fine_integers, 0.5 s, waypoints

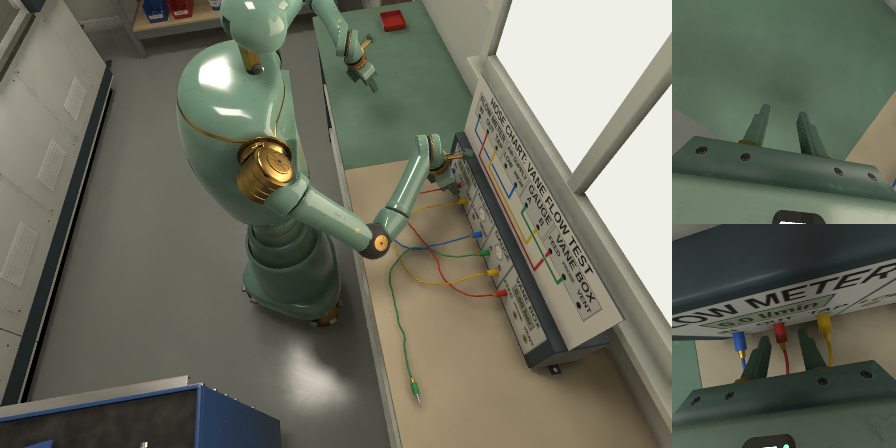R 589 -133 881, 50 0 -87, 0 -100 0, 38. L 413 282 969, 38 18 -91, 42 -91 0, 38. Base. Camera 200 -803 1813, 1 54 -84, 99 -14 -8
58898,-13318,88120,-30342,-49,-8122,3825,41349,28233,96902,-29103,-6425,-6452,3828,0,0,0

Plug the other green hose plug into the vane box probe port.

47905,-27654,91738,-30800,4835,-8161,3825,41306,28221,96928,-29100,-6427,-6460,3828,2,4,1
